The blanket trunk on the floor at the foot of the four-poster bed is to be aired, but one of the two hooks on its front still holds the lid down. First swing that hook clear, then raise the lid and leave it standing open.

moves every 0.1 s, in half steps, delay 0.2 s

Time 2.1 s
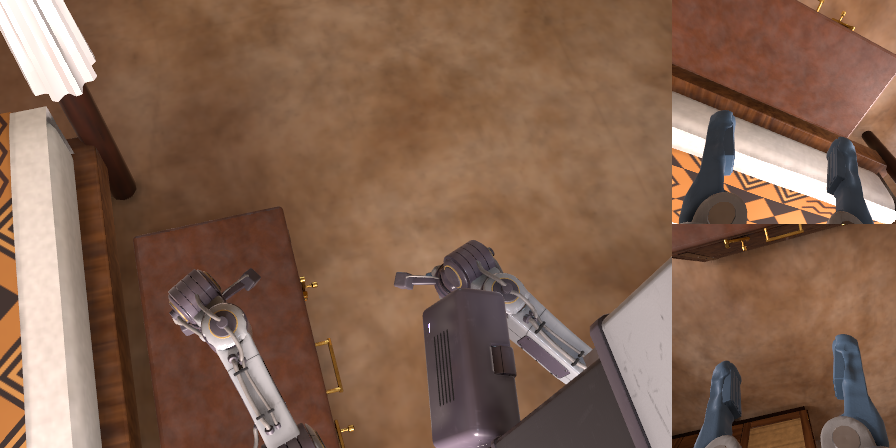C565 R550802357490599506473492596072e603759306 L456798343503600507540505408072e492761284

hold
B502498500
B506494502
B512487504
B518480506
B524474507
B530468509
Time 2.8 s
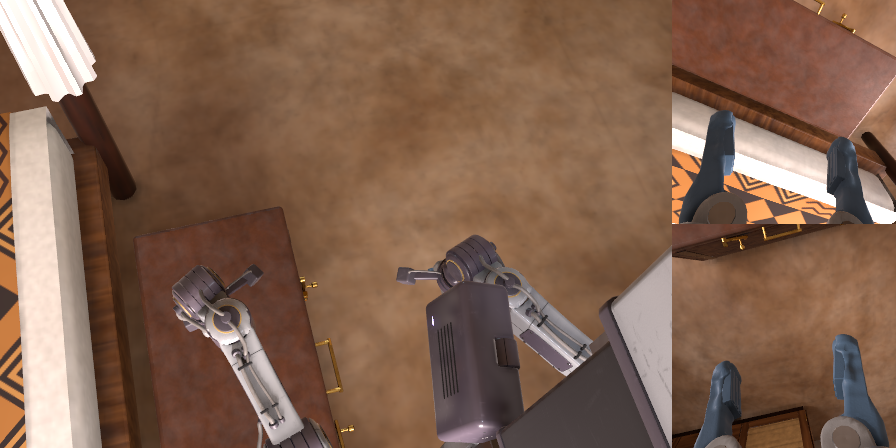C565 R552802361490599505472492596072e605759309 L457798346503600507540505409072e494761286

B535463511
B540458512
B543454513
B546451514
B548449515
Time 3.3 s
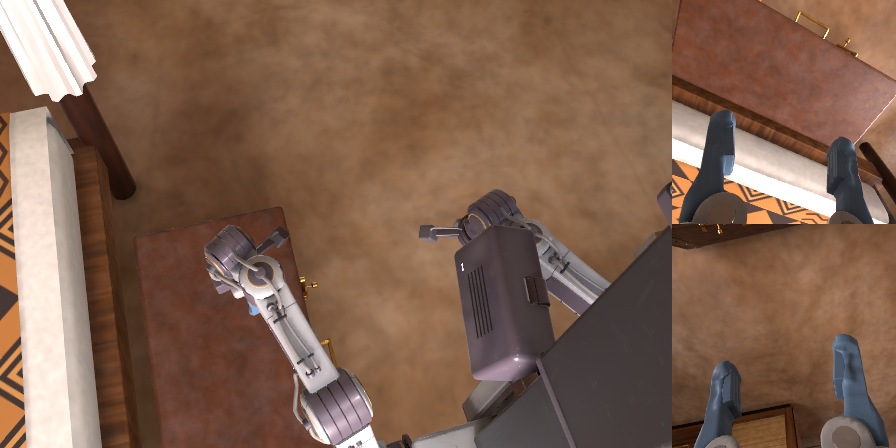C565 R564802385490599505469492595072e619759337 L470798366503600507544505410072e509761309

B550448515
B551447515
B551446515
B550447515
B548449515
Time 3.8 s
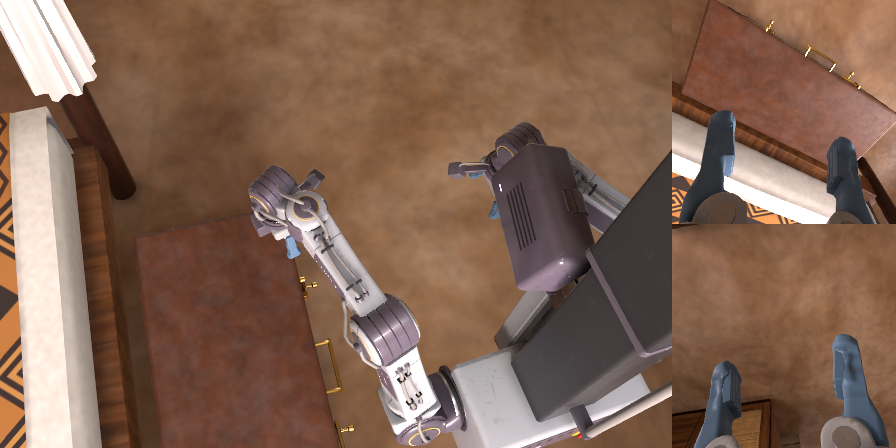C565 R577802417489599505463492593072e635759372 L484798393502600507549505413072e527761338

B545452514
B542456513
B538460512
B534464510
B529469509
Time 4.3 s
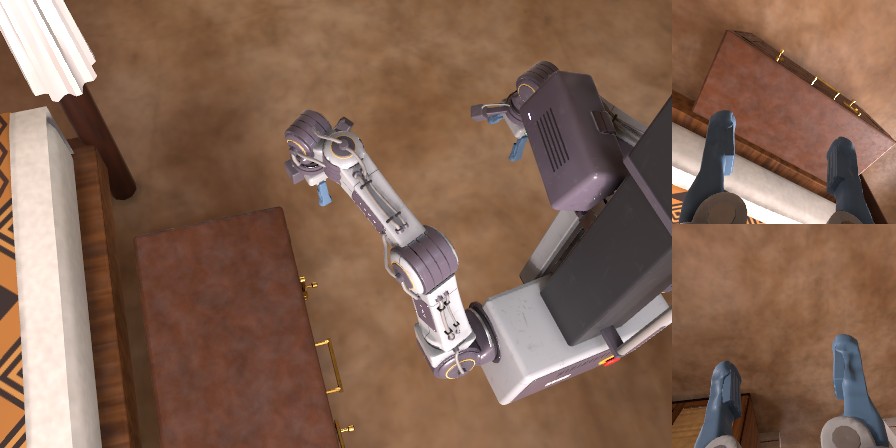C565 R588802446489599504459492591072e648759403 L496798417502600507553505415072e541761364

B523475507
B517482505
B511488503
hold
hold
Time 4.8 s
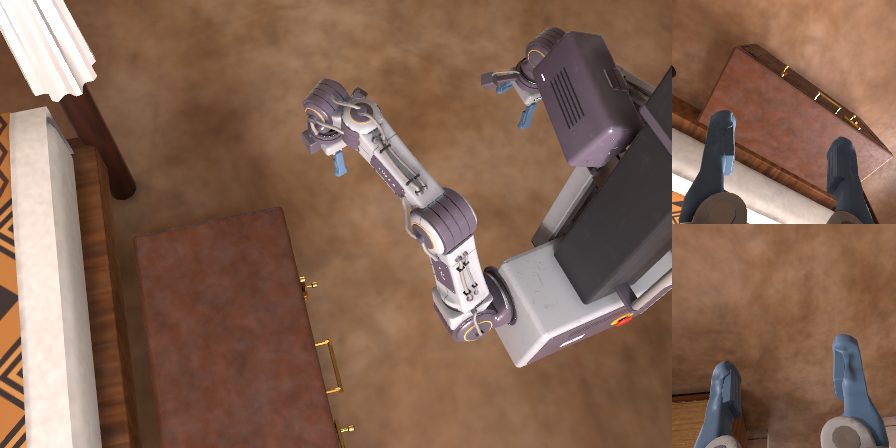C565 R593802460489599504457492590072e653759418 L502798429502600507555505417072e547761376

hold
hold
hold
hold
hold
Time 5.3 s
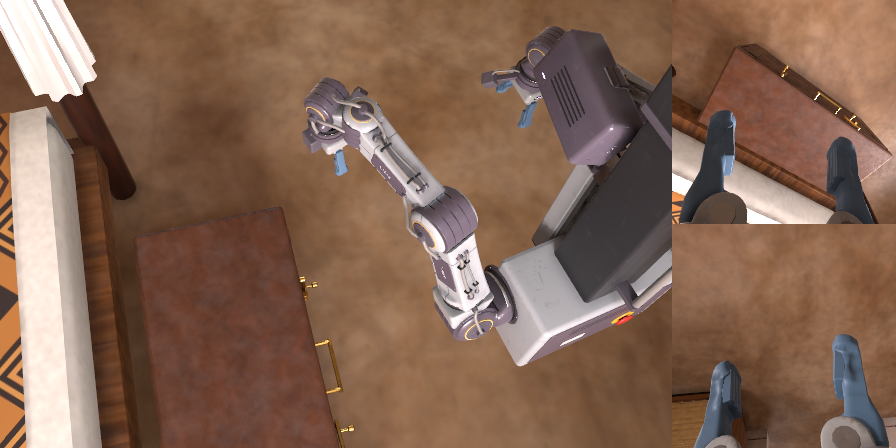C565 R593802460489599504457492590072e654759419 L502798429502600507555505417072e548761378

hold
L499534497501502504469
L497570497504504508500
L496606492504506512500
L495626490505506515500e515492482
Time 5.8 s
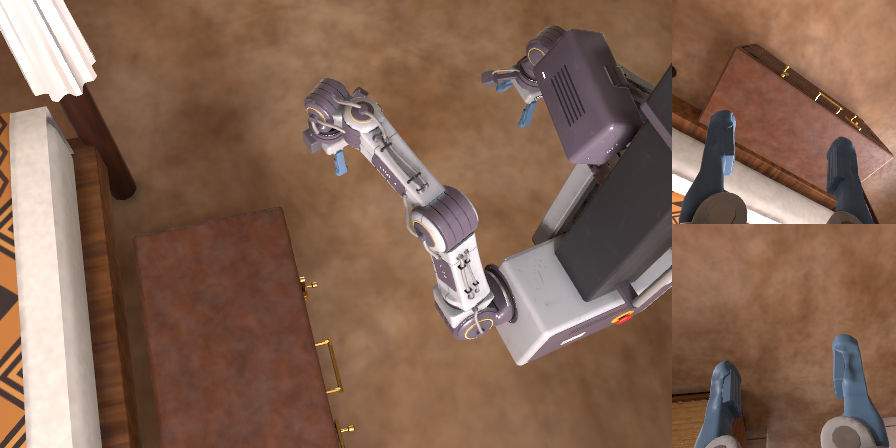C565 R593802460489599504457492590072e654759419 L502800429501600507555506416071e548761377

L498640489505506517500e522494497
L500646487507506515500e520496509
L502650488507506515500
L501650485507506515500
L501652485507508517500
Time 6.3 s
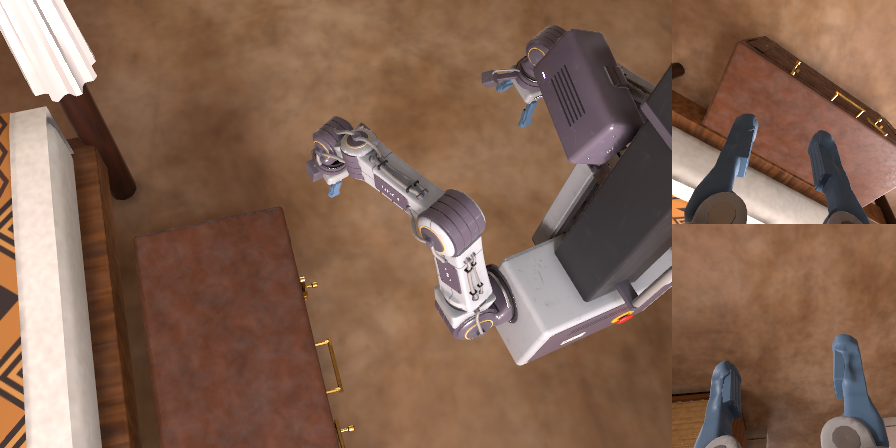C565 R593802460489599504457492590072e654759419 L501828428491599511550514414041e551760376

L502652484507508517500
L502652484507508517500
L502652482507508517500
L502652482507508517500
L502650482507508517500
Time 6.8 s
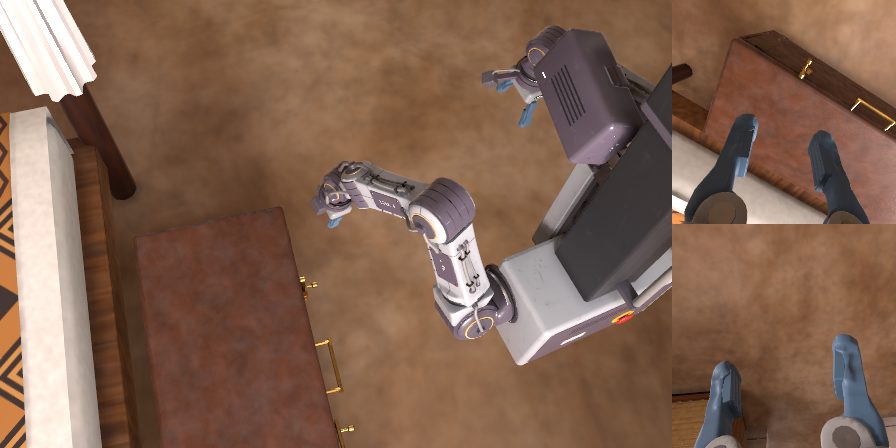C565 R593802460489599504457492590072e654759419 L501855425482597515544521413041e547762382

L502650484508506518500
L502650484508506518500
L504652484508506518500
L502652484507508517500
L501652485507508517500
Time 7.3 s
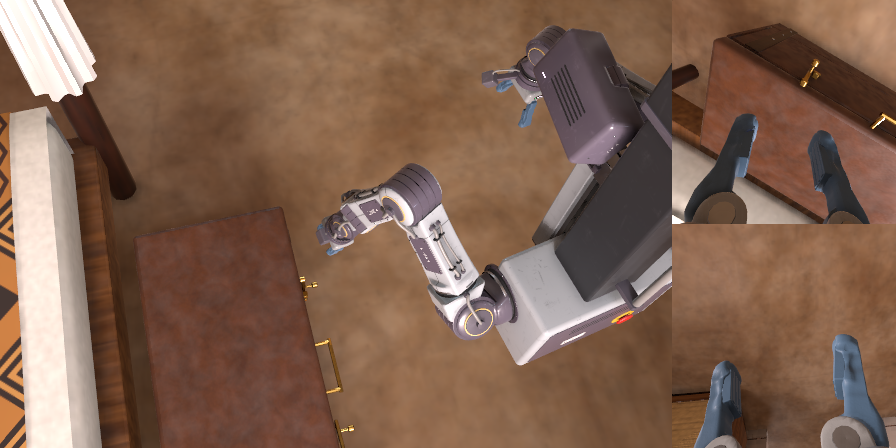C565 R593802460489599504457492590072e654759419 L501884422472594520537530412041e537774395

L499654485507508517500
L498654487507508517500e471658557
L496654488507508517500e483664547
L492652493507506517500e492670533
L489650496507506517500e498666516
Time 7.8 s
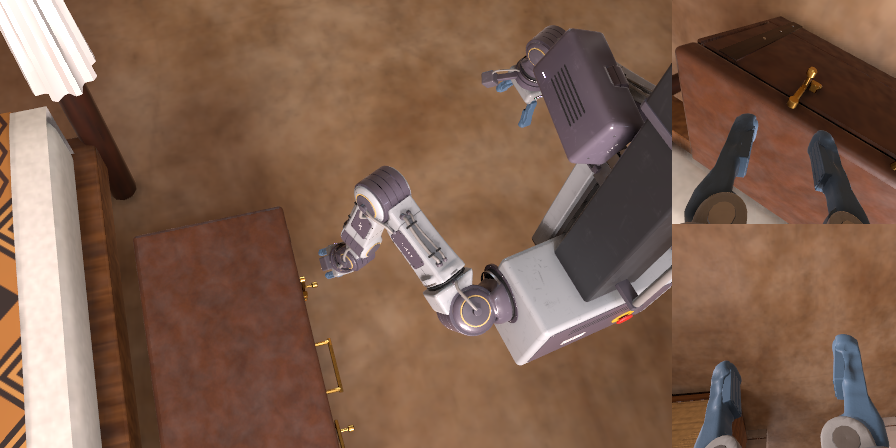C565 R593802460489599504457492590072e654759419 L500914420463589525529537412041e527800409

L484642503506506513500e502656501
L479630505e506640489
L474612512503502503500
L469594516
L470574519
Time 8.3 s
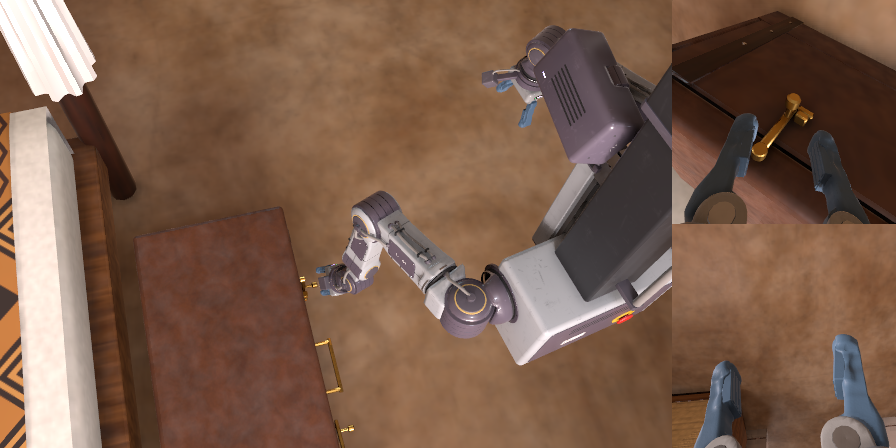C565 R593802460489599504457492590072e654759419 L497943420456585529522542412041e527835412

L472558518
L481538512
hold
hold
hold
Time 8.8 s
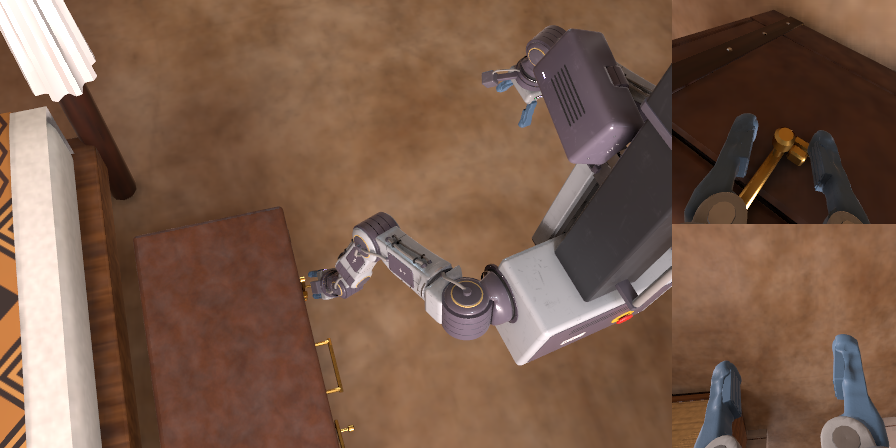C565 R593802460489599504457492590072e654759419 L492954423456585529522542412041e527847408

hold
hold
L497508501500500500471
L493514502
L493514502
L494508504
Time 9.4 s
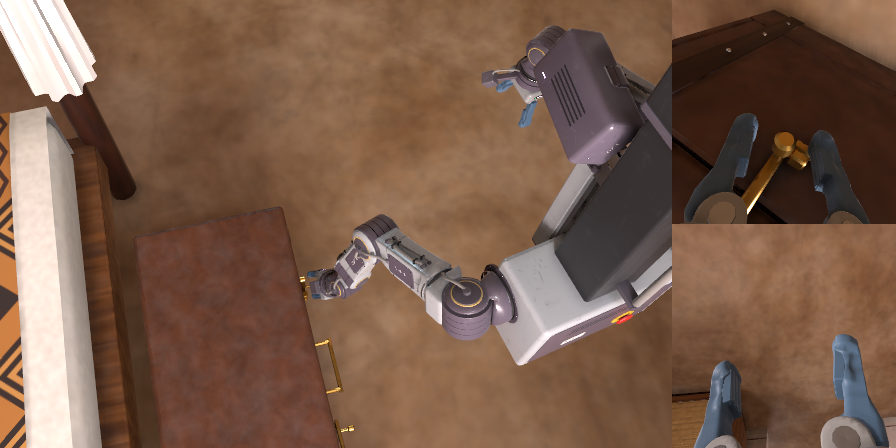C565 R593802460489599504457492590072e654759419 L492955423456585530522542412040e528847408

L495502515504500501500
L492498527508500503500
L491492537511500504500
L489486543514500503500
L489478543514500503500
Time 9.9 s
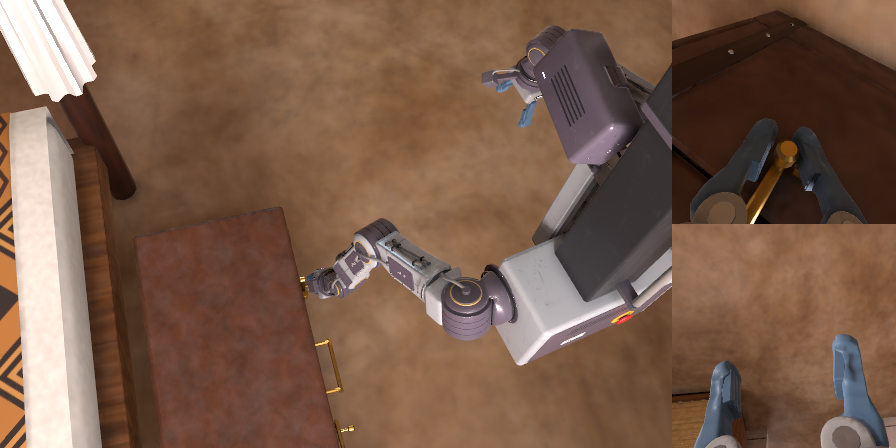C565 R593802460489599504457492590072e654759419 L490956426455583532522545413012e528850407

L489474543514500503500
L491468537514500503500
L492466533513500505500
L494464528513500505500
L494466521511500504500
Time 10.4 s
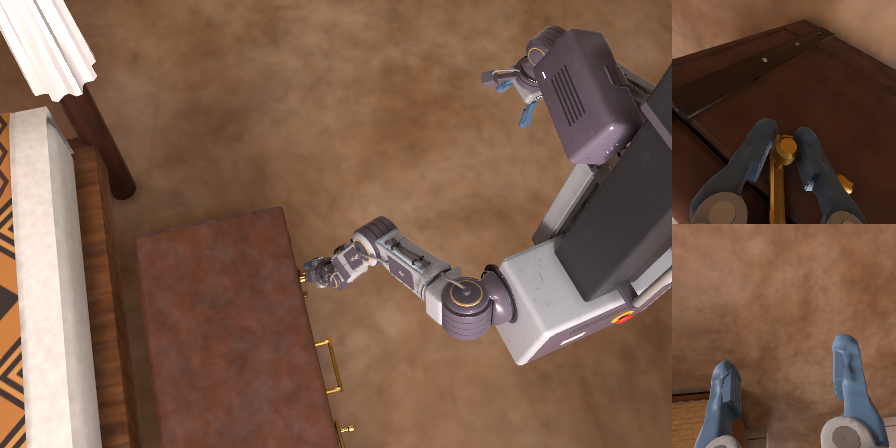C565 R593802460489599504457492590072e654759419 L488952433454580539521552417012e528849407

hold
L498486506
hold
hold
hold
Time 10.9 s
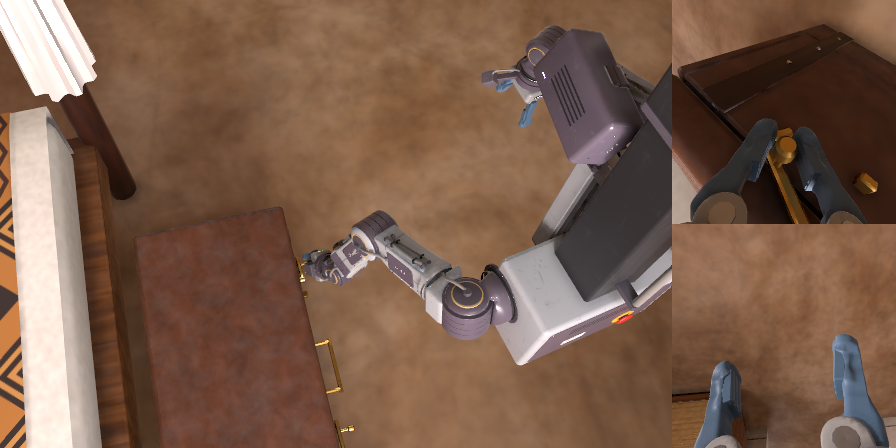C565 R593802460489599504457492590072e654759419 L488947437452576543520557421012e527844409

L500500500500500500515
hold
hold
hold
hold
hold
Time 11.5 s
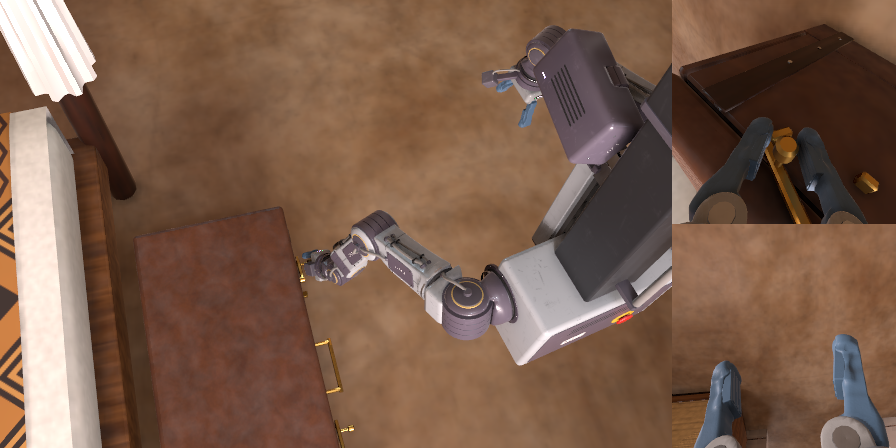C565 R593802460489599504457492590072e654759419 L488947437452576543520557421023e527844409

L503496499
L512480490
L523464477498502499500
L534452459486516503500e507438528
L539450444470530506500
L539454427456544510500
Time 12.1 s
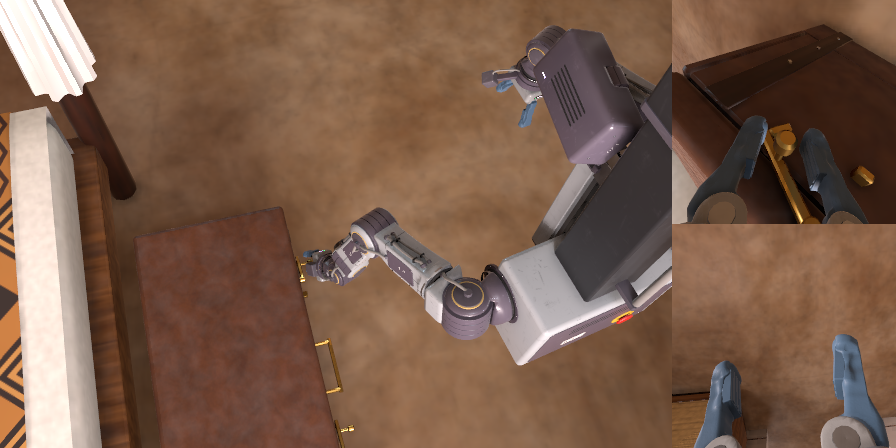C565 R593802460489599504457492590072e654759419 L489945435452576543520557420027e526841409

L537464416447552511500
L534472406442558513500
L531478403440560514500
L530482400440562514500
L530484400440562514500
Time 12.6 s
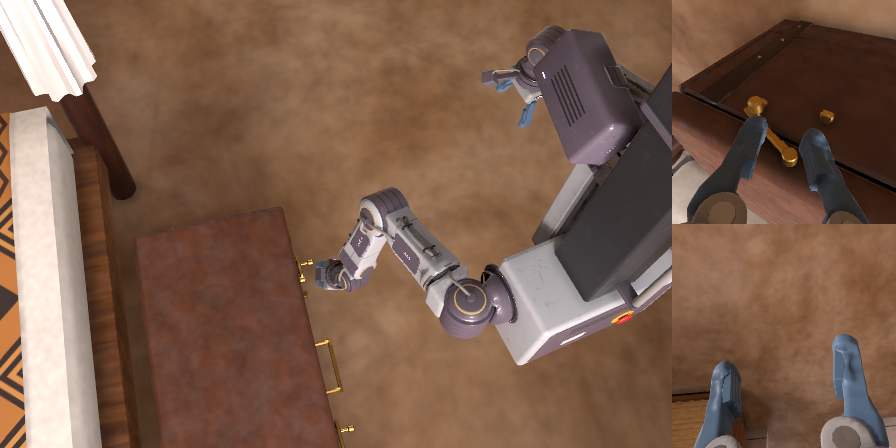C565 R593802460489599504457492590072e654759419 L497936422458584534494535407027e531830416

L529486398438562514500
L529488398438560514500e559518524
L527490397438560514500e563528521
L527492397438560514500e552530515
L525494396440562512500e534532506
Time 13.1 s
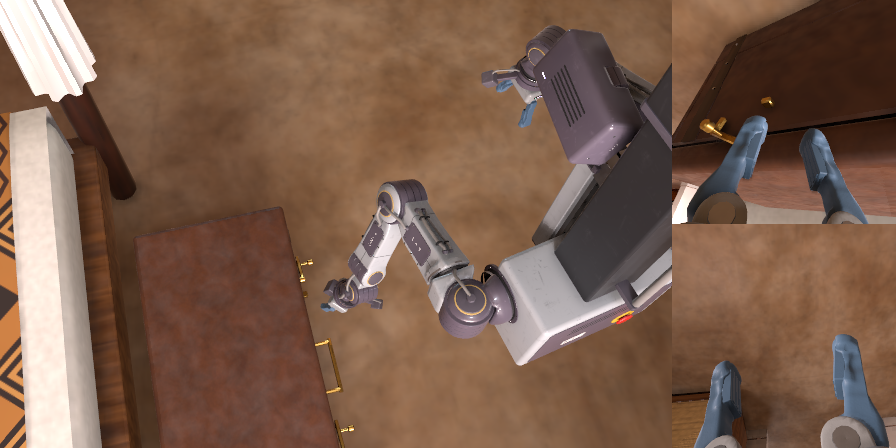C565 R593802460489599504457492590072e654759419 L503933403460590516454495411027e540829421

L524494398440562512500e519530501
L520496397440562512500e520542497
L520500399440558512500e515548493
L515508399449550511500e514562486
L509518405458540510500e510574478
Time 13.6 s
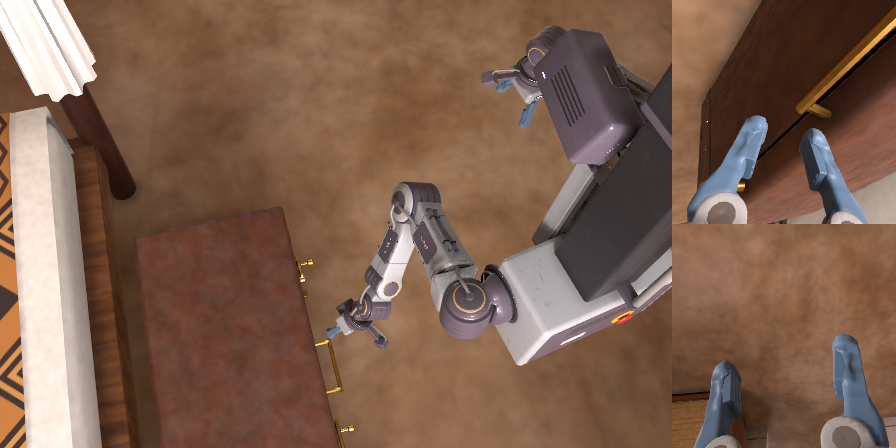C565 R593802460489599504457492590072e654759419 L507932383455589497426461446027e547835423

L494534423474526508500
L480550444
L472554466
L471548481
L480532491
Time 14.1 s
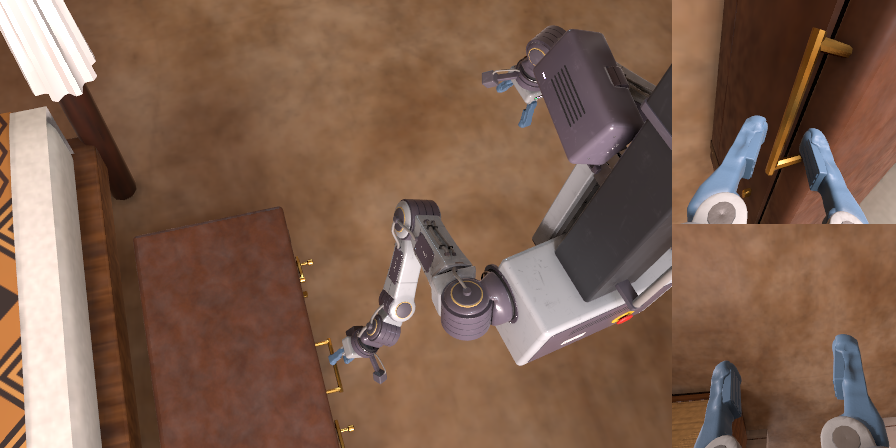C565 R593802460489599504457492590072e654759419 L508936367448584487419446479027e548848419

hold
hold
hold
hold
L500500500500500500479
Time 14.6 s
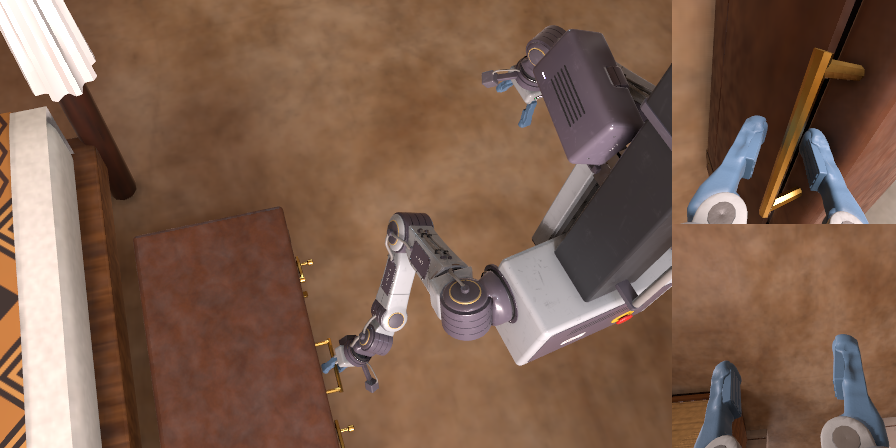C565 R593802460489599504457492590072e654759419 L504943364447584487419445480027e546854415

hold
hold
hold
hold
hold
L499496502
